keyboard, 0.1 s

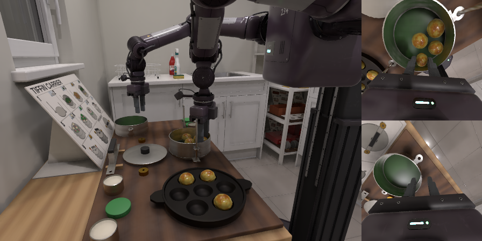R -196 241 915, 0 100 0, 43 0 90, 30. L 72 273 633, 1 100 0, 49 0 87, 31. Base. Camera 1115, -1 31 95, 100 2 0

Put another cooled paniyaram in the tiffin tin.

L> x1
